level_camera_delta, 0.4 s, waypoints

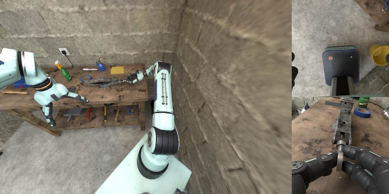R -184 664 812, -92 38 -7, -12 -12 99, 0, tips 0 -11 175, 15 12 178, -15 10 179. L -416 455 300, 0 100 0, 65 0 76, 152, tips 0 92 177, 15 -91 178, -15 -91 178. Camera 725, 0 75 66, 100 0 0

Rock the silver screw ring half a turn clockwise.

R502502501466514497500t500520489i500477490m500485494 L500500500
